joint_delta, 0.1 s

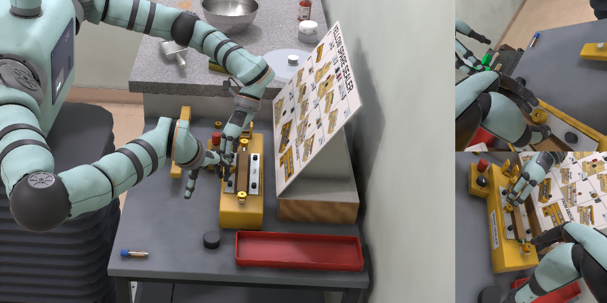R joints 55 80 -54 126 87 -56 33, 440 -204 951, 1 1 -100, 71 70 1, 81, tips 13 -11 103, 18 88 105, 4 90 105. L joints 75 27 -61 71 128 -86 -39, 491 -24 904, 1 0 -100, 41 91 0, 28, tips 13 -19 104, 18 -60 105, 3 -60 105. Torso joints 251. Base. Camera 491 -1170 1769, -1 80 -60, 100 4 4

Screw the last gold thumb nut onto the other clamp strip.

Rt500500501i500502500m500500500 L467581497616423595613501t500500500i500500500m500500500
